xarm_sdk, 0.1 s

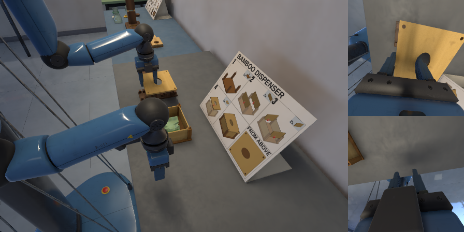R 332 -214 122, 0 0 -100, -6 -100 0, 36. L 429 248 112, 0 1 -100, 100 -7 0, 52. Base. Camera 262 -542 657, 25 68 -69, 94 -35 0
right.set_servo_cartesian([332.0, -213.9, 121.8, 179.9, 0.1, -3.3])
right.set_gripper_position(322)
left.set_servo_cartesian([429.1, 248.4, 112.4, -179.8, -0.5, 86.1])
left.set_gripper_position(467)
base.move(0.0, 0.0, 0.0)

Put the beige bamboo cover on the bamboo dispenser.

left.set_servo_cartesian([425.9, 196.3, 112.1, -179.8, -0.3, 85.9])
left.set_gripper_position(381)
